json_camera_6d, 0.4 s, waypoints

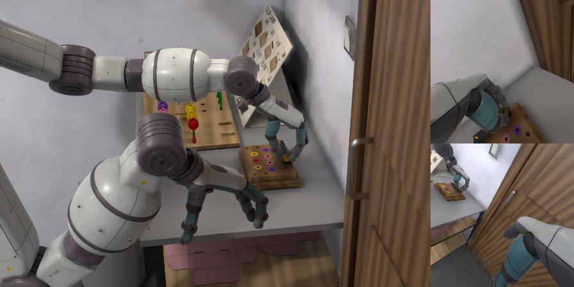R 11 158 1371, 3 87 49, 90 -23 36, 119, tips 21 -13 152, 30 130 154, 6 130 155. L 191 25 1941, 3 86 51, -100 1 4, 12, tips 22 -43 153, 34 -76 155, 9 -74 155. Base. Camera 1068, -3 -87 -49
{"right": {"position": [0.011, 0.158, 1.371], "rotation": [-0.424, -0.432, 0.796, 0.905, -0.234, 0.356], "gripper": 0.119, "thumb": [0.021, -0.013, 0.152], "index": [0.030, 0.130, 0.154], "middle": [0.006, 0.130, 0.155]}, "left": {"position": [0.191, 0.025, 1.941], "rotation": [-0.030, 0.513, -0.858, -0.999, 0.014, 0.044], "gripper": 0.012, "thumb": [0.022, -0.043, 0.153], "index": [0.034, -0.076, 0.155], "middle": [0.009, -0.074, 0.155]}, "base": [0.000, 0.000, 0.000]}

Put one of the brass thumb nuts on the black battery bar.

{"right": {"position": [0.011, 0.158, 1.371], "rotation": [-0.425, -0.432, 0.796, 0.905, -0.234, 0.356], "gripper": 0.119, "thumb": [0.021, -0.013, 0.152], "index": [0.030, 0.130, 0.154], "middle": [0.006, 0.130, 0.155]}, "left": {"position": [0.190, 0.026, 1.943], "rotation": [-0.573, 0.426, -0.700, -0.819, -0.262, 0.510], "gripper": 0.000, "thumb": [0.022, -0.053, 0.150], "index": [0.033, -0.069, 0.153], "middle": [0.009, -0.066, 0.152]}, "base": [0.000, 0.000, 0.000]}
